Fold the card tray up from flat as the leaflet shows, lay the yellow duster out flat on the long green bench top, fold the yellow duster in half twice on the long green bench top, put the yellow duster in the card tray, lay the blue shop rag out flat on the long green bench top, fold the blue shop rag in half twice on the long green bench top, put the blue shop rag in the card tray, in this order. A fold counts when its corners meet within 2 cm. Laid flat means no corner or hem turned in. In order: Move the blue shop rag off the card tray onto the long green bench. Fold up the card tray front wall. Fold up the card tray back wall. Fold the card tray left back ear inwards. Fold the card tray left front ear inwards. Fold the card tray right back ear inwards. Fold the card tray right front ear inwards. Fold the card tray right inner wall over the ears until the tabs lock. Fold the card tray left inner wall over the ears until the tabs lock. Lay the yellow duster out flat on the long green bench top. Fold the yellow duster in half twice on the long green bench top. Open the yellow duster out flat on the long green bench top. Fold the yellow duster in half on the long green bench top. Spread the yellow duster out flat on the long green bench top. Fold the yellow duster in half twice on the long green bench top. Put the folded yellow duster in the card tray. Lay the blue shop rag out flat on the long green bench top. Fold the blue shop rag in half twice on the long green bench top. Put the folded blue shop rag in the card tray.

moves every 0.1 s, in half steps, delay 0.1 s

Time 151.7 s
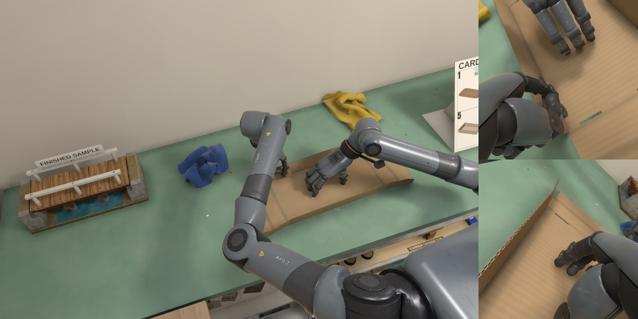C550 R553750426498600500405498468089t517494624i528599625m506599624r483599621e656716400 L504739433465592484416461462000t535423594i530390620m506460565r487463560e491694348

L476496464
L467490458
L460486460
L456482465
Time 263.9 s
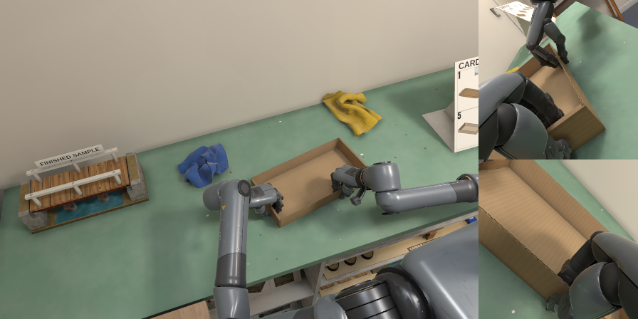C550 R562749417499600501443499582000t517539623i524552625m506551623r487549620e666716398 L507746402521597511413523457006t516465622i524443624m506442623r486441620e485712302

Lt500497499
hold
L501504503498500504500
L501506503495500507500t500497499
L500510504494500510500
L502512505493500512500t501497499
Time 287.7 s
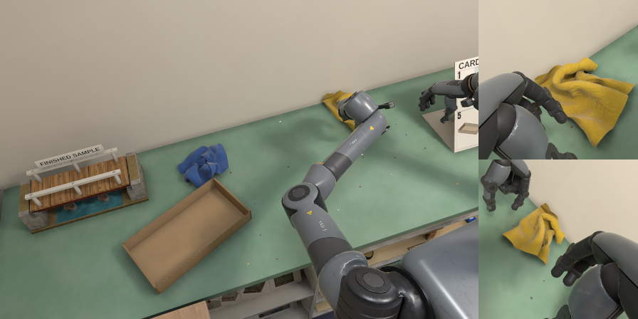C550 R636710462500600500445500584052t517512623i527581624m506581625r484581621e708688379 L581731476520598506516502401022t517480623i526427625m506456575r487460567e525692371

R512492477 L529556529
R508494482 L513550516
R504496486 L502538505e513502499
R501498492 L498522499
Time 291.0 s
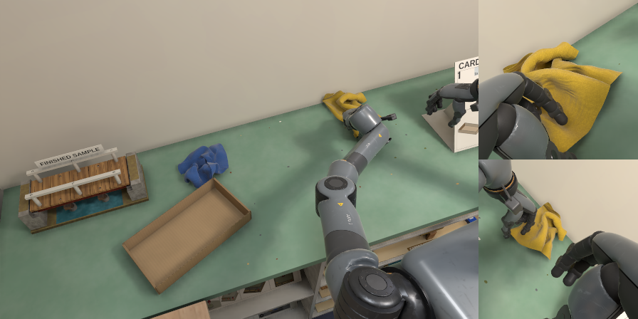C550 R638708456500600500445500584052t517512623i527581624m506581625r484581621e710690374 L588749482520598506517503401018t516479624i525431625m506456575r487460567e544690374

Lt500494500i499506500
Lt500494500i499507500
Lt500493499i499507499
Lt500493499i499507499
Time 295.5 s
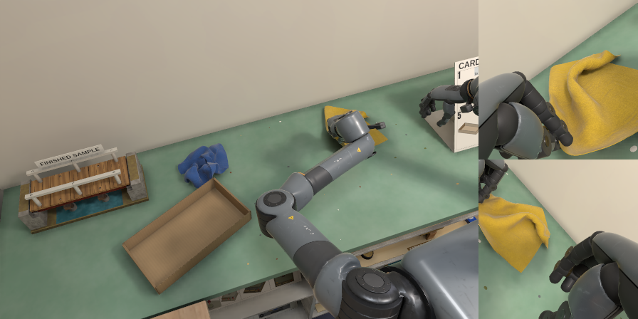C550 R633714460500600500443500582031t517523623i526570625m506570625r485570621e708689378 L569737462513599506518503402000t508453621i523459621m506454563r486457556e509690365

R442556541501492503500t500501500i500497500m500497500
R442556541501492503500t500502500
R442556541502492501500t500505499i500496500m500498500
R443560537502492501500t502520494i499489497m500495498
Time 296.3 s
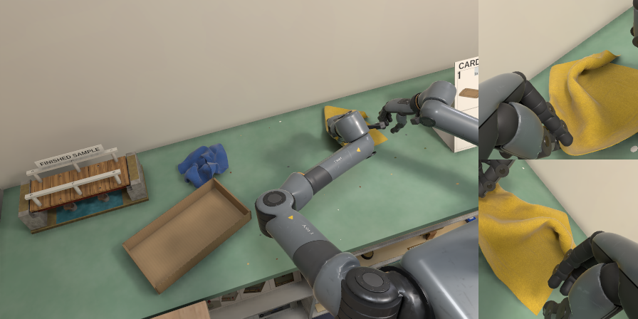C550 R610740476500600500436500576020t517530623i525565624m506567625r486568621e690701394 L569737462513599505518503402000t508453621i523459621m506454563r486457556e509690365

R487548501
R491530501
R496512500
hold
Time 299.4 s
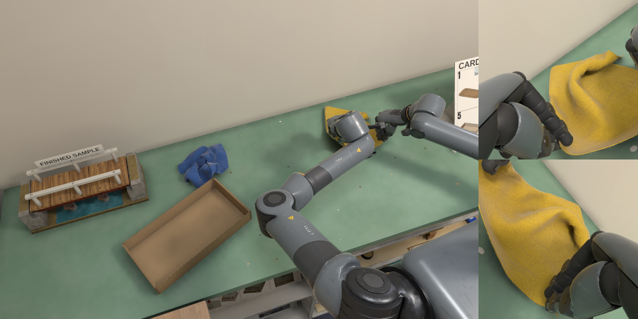C550 R608750476499600500436499577000t516540624i524550625m506548625r487552621e686707393 L569737462514599506518503402000t508453621i523459621m506454563r486457556e509690365

Rt504529487i499483493m500492496
Rt504527487m500492496
hold
R500504500t505526488m500492496
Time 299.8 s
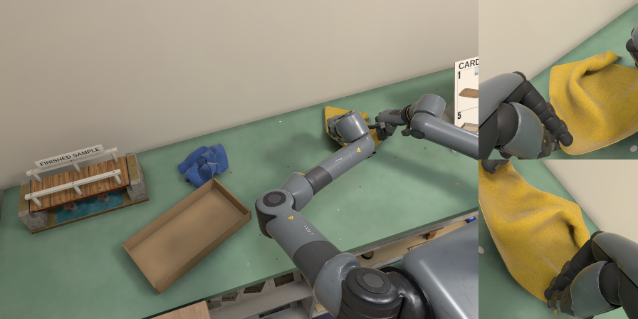C550 R608750476499600500436499577000t515544623i524548624m506548625r487547621e686707393 L569737462514599505518503402000t508453621i523459621m506454563r486457556e509690365

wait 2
R500492500 L496492498499502502500
R498478499 L493484497498504504500
R496460500 L487474495498504504500
R494448500499498502500 L483470493498504504500
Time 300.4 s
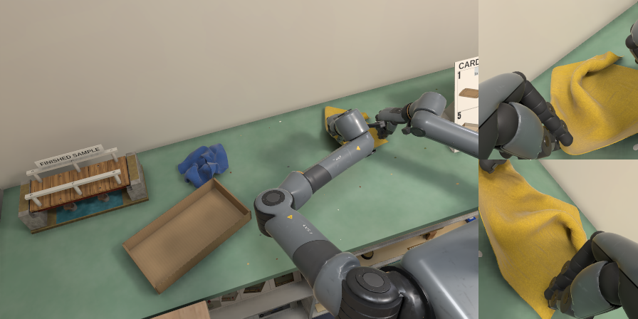C550 R608747476499600500436500577000t515544623i524548624m506548625r487547621e687706394 L568735462512599505516503401000t508453621i523459621m506454563r486457556e508689365

R490442498 L480466492498506504500e480476496
R487446495t502499500i500503500m500503499r500504500 L478468491498506504500
R481448494 L477470493498504504500
R478450495m500502500 L476470495497504503500
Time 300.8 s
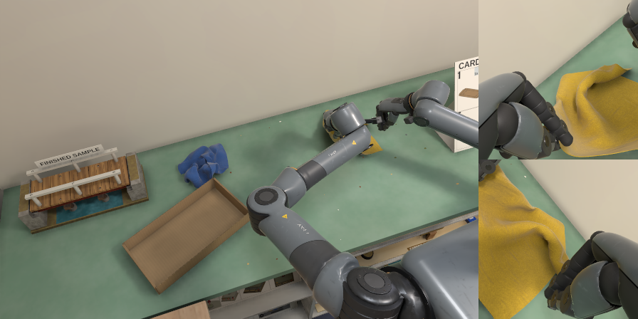C550 R605736475499600500435499576000t516543624i524551625m506550625r487549621e687703396 L563728460509599503512502401000t508453621i523459621m506454563r486457556e504684364

R474448494498498499500t502515494i499491496m500496498 L474470494497504501500
R473452493t503524490i499485494m500493497 L475472492497504501500
R475456492t503522490i499486494 L475476492497504503500
R479460493t503517493i499489496m500495498 L479476493497504501500
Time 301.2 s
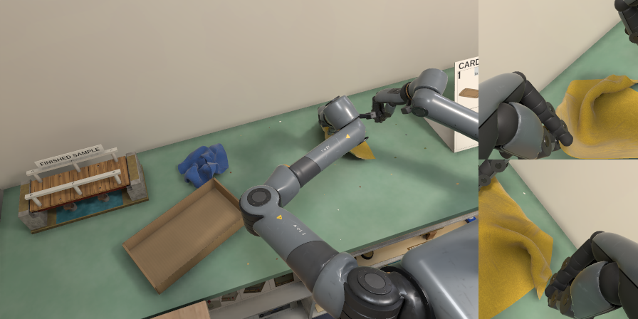C550 R600725474499600499434500575000t516545623i524551625m506551624r487551621e684700400 L558722459508600501509501400000t508453621i523459621m506454563r486457556e500681362

R484468496t503511496i499492497m500497498 L483480495497504501500
R487478495500498500500 L488488497
Rt502509497i499493497m500497498 L494494500
R498496499t502511496i499492497
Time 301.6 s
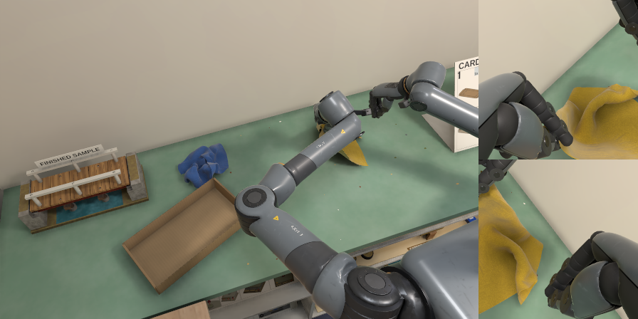C550 R596719473499600499434500575000t516545623i524552625m506551624r487551621e681698403 L555718458507600500507499400000t508453621i523459621m506454563r486457556e498679361

Rm500496498
hold
hold
Rt502511496
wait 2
Rm500497499
hold
Rt502510496i499493497
Rt502509496
Rt502509496
Rt503513495i499491496m500496498
Rt503518493i499489495m500495497
Rt504519492i499488495m500494497
Rt503517493i499489495m500495497
Rt503514494i499490496
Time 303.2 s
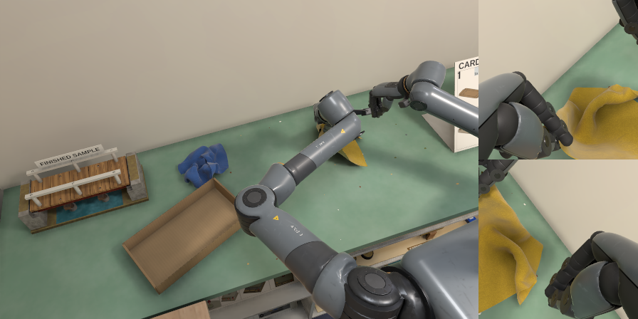C550 R596719473499600499434500575000t516545623i524552625m506551625r487551621e681698403 L555718458507600500507499400000t508453621i523459621m506454563r486457556e498679361

Rt503513495i499491496m500496498
Rt503515494i499490496m500495498
hold
Rt503514494i499490496
Rt503512496i499491497m500496498
hold
Rt502510496i499492497
Rt502505498i500495498m500498499
Rt502504499i500496498
Rt502509497i499494497m500497498
Rt502511496i499492497
Ri499492497
Rt502512495i499491497m500496498
Rt502511496i499492497
hold
hold
Rm500496498
Rt502510496
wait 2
Rt503512495
Rt503513495i499491496
hold
Rt503514495i499490496m500495498
Rt503515494
Rt503514495
Rt502509497i499493497m500497498
Rt502508497
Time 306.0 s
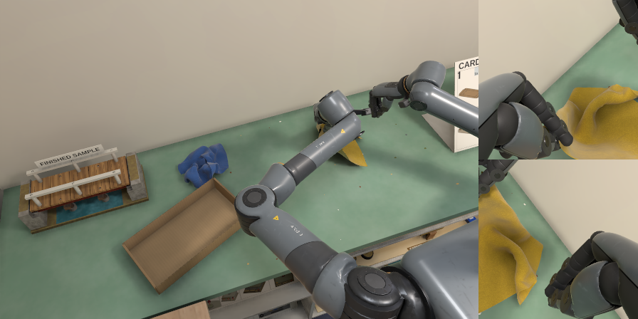C550 R596719473499600499434500575000t516545623i524552625m506551625r487551621e681698403 L555718458507600500507499400000t508453621i523459621m506454563r486457556e498679361

Rt502507498i500494498m500497499
Rt502510496i499492497m500496498
hold
Rt502506498i500494498m500498499
Rt502509496i499493497m500497498
Rt502510496i499492497
hold
Rt503517493i499489495m500495497
hold
Ri499489495
Rt504517492i499488495m500494497
Rt504518492
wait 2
R497510492500498500500t503515494i499489496m500496498r500502500
R491522485500494500500t502500499i500501499m500505500r499509501
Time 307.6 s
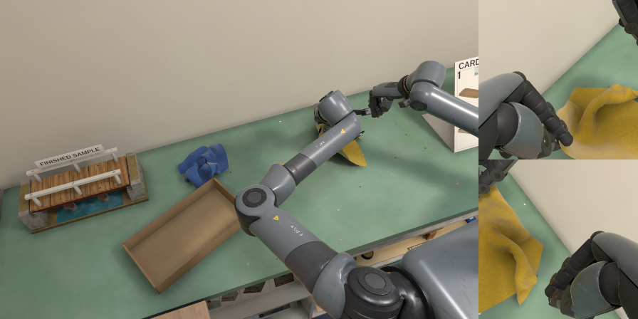C550 R596719473499600499434500575000t516546622i524552625m506551624r487551621e681698403 L555718458507600500507499400000t508453621i523459621m506454563r486457556e498679361

R484536476500492500500t501482501i501515500m500515500r499514500
R481544473502490501500t501477502i502520500m500519501r499516500
R480546470502488501500t501477501m500517500
R479546467500488500500i501510500r499510500
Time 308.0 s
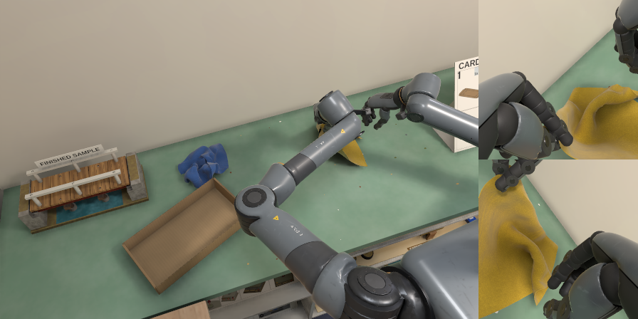C550 R593727468499600500429499570021t517529624i525567625m506567625r486566621e682701401 L555718458507600500507499400000t508453621i523459621m506454563r486457556e498679361

R479544467501488503500
R476546469501490503500t500498500m500501500
R474544470502492501500r500501500
R474544470502492501500
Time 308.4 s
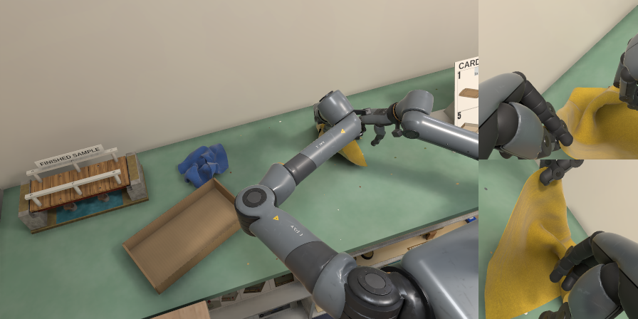C550 R588737461498600500423498564036t517520623i526573625m506573624r485574621e682706398 L555718458507600500507499400000t508453621i523459621m506454563r486457556e498679361

R475540472501492503500
R478536476499494502500
R482526480500496500500
R486518486
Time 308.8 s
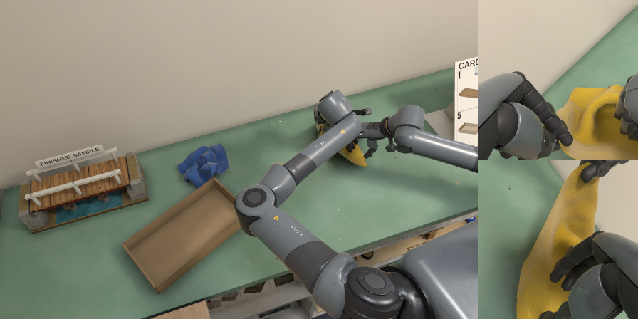C550 R583745455497600501420497560036t517520624i526573625m506573624r485574621e680710396 L555718458507600500507499400000t508453621i523459621m506454563r486457556e498679361

R492510492
hold
hold
hold
R500504500
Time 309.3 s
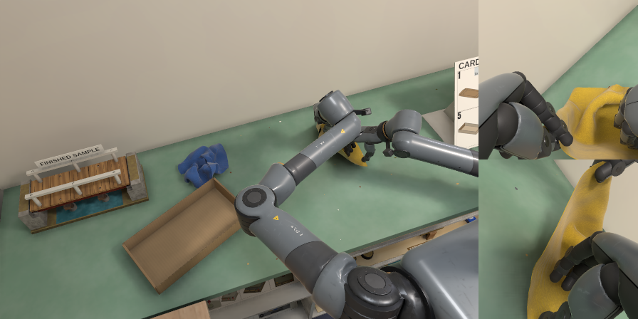C550 R581747454497600501420497560036t517520624i526573625m506573624r485574621e679711395 L555718458507600500507499400000t508453621i523459621m506454563r486457556e498679361

R500512500
R500518500
R500518500
R500514500
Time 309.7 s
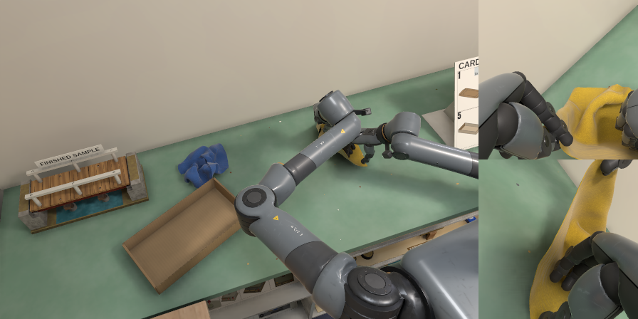C550 R581750454497600501420497560036t517520624i526573625m506573624r485574621e679712394 L555718458507600500507499400000t508453621i523459621m506454563r486457556e498679361

R501512498
hold
R500510500
R500508500
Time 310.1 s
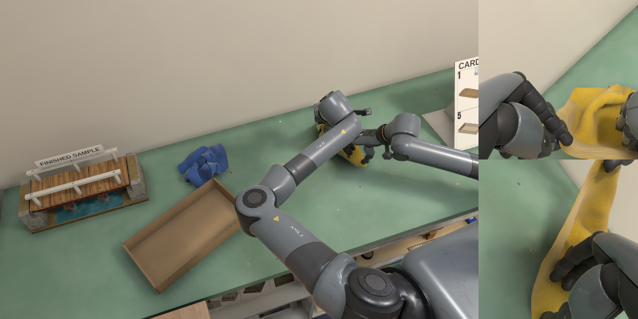C550 R581750454497600501420497560036t516521623i526573625m506573624r485574621e679712394 L555718457507600500507499400000t508453621i523459621m506454563r486457556e498679361

hold
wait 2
Rt501505500i499494499m500495500r500495500
Ri499494500
Rr500495500
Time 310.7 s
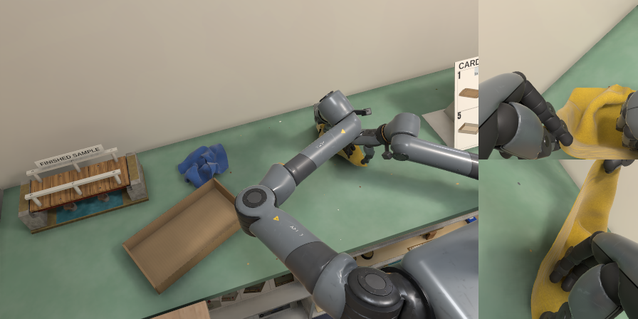C550 R581750454497600501420497560033t516521623i526570625m506571624r485571621e679712394 L555718457507600500507499400000t508453621i523459621m506454563r486457556e498679361

Rt500504500i500496500m500495500r500495500
Ri499495500r500495500
Rt500504500i499494500m500495500r500495500
Rt500504500m500495500r500495500
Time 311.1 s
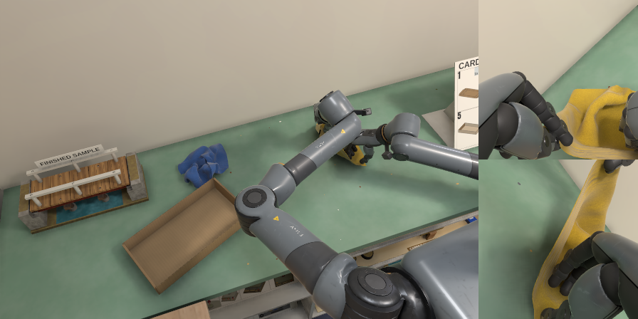C550 R581750454497600501420497560024t516525623i525565625m506565624r486565621e679712394 L555718457507600500507499400000t508453621i523459621m506454563r486457556e498679361

R501506503t500504500i499494500m500495500r500495500
Rt501504500i499494500m500495500r500495500
Rt501504500i499494500m500495500r500495500
R500508500t500504500i499493499m500495500r500495500
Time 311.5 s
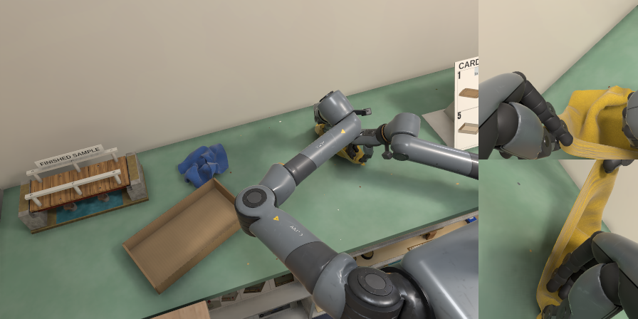C550 R581750454497600501420497560014t517529623i524558625m506559624r486559621e679712394 L555718458507600500507499400000t508453621i523459621m506454563r486457556e498679361

Rt500505500i499493499m500495500r500495500
Rt500505500i499494499m500495500r500495500
Rt500505500i500495500m500495500r500495500
Rt500505500i500496499m500495500r500494500
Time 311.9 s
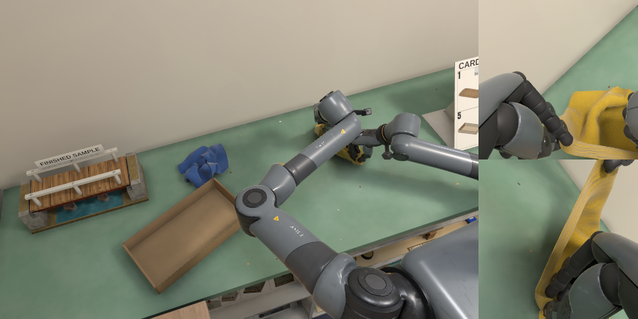C550 R581750454497600501420497560002t516533623i524551625m506553625r487553621e679713394 L555718457507600500507499400000t508453621i523459621m506454563r486457556e498679361

Rt500505500m500495500
Rt501505500m500496500
Rt501507498i500497499m500498499
Rt502517494i499490496m500496497r500499500
Rt504526490i499484494m500493496
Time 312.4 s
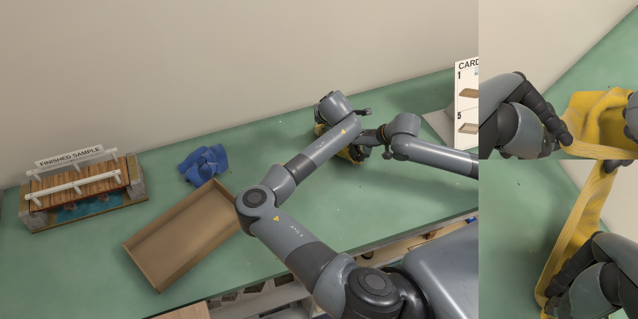C550 R581750454497600501420497560000t516536624i524550625m506548625r487548621e679713394 L555718457507600500507499400000t508453621i523459621m506454563r486457556e498679361

Rt504526489i499483493
Rt504521491m500494497
Rt504520491m500494497
Rm500493497
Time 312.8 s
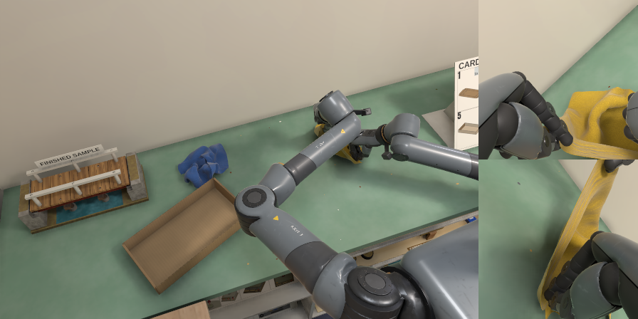C550 R581750454497600501420497560000t515544622i523547624m506547624r487547621e679713394 L555718458507600500507499400000t508453621i523459621m506454563r486457556e498679361

R500500500
R502494501500500500500
R504488502i499486493
R507476505
R507466509500502500500
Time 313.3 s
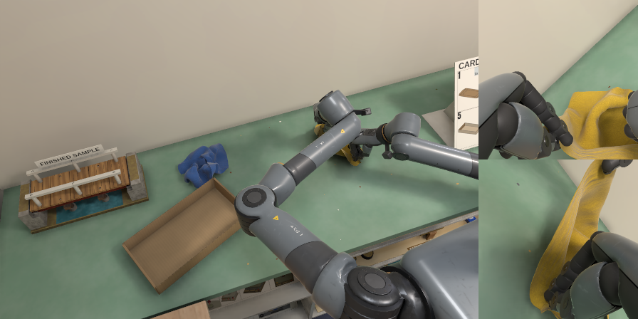C550 R581749454497600501420497560000t515544622i523546623m506546624r487547621e679712394 L555718458507600500507499400000t508453621i523459621m506454563r486457556e498679361

R506464511500504500500
R508464512500506500500
R509464515498506499500
R513466516498508499500t503513495i500494497m500500498r500504500
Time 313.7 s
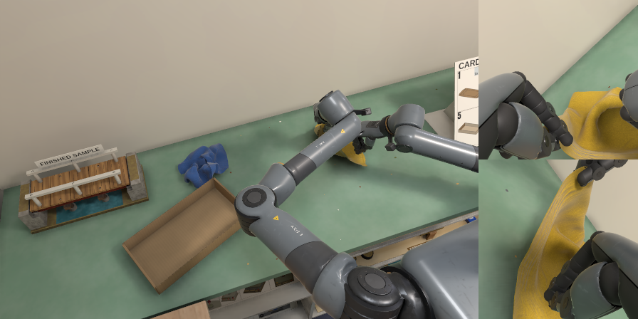C550 R583742457497600501422497562000t515544622i523547624m506546624r487547621e680710396 L555718458507600500507499400000t508453621i523459621m506454563r486457556e498679361

R515466517498508499500i500495497
R513468516499508497500t504514494i499493496m500499497
R511468515499508497500t504520491i499488494m500495497
R512472514499508497500
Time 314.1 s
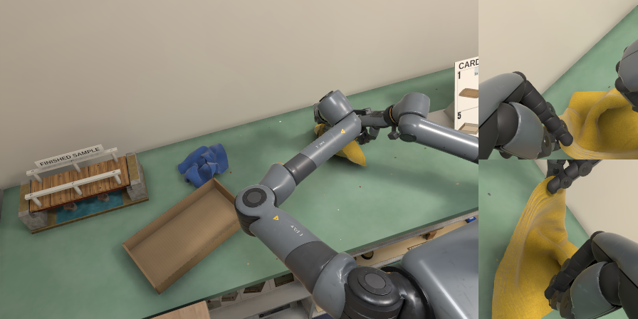C550 R586735460498600500425498566000t516545622i524549624m506549624r487551621e680707398 L555718458507600500507499400000t508453621i523459621m506454563r486457556e498679361

R511478511500506500500
R505484509500504500500
R503490503
hold
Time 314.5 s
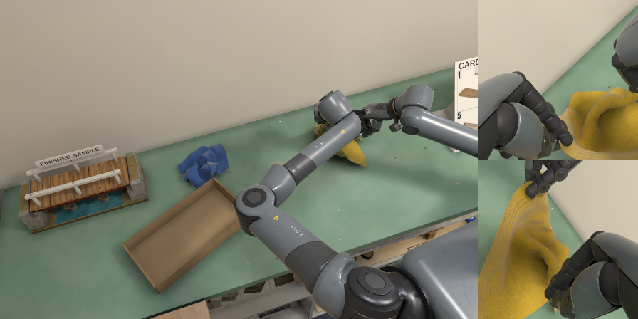C550 R588730463499600500428499570000t515547621i524549624m506549624r487551621e680705400 L555718458507600500507499400000t508453621i523459621m506454563r486457556e498679361

hold
R496510494500496500500t504517491
R490522487498492499500t503509495i500494497m500500499r500505500
R484532480499486497500t502490501i501514502m500512501r499515501
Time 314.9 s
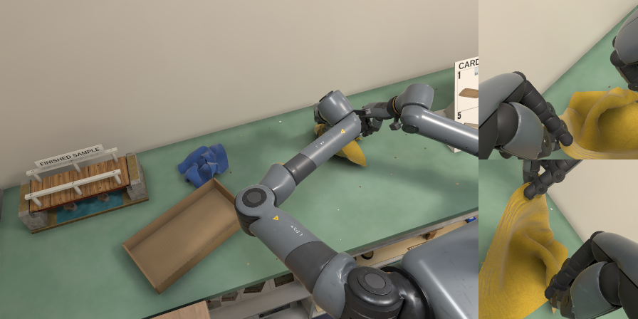C550 R588730462499600500428499569000t515547621i524549624m506549624r487551621e680705400 L555718458507600500507499400000t508453621i523459621m506454563r486457556e498679361

R481538477501482498500t501473502i502525501m500523502r498525501
R481542477500482500500t501470503i502525501m500525501r498519500
R481544477498484499500i502517499r499511499
R483542478498488499500m500508499r500505499
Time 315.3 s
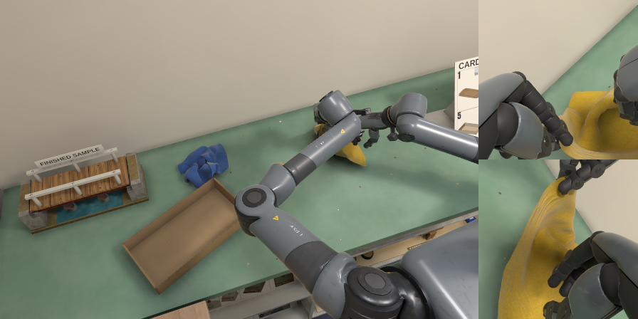C550 R584738458500600499420500560027t517526623i526570625m506569625r485573622e679707398 L555718458507600500507499400000t508453621i523459621m506454563r486457556e498679361

R484536480500490500500m500503500
R488528486500492500500t500499500i500501500
R493520491
R496510494500498500500
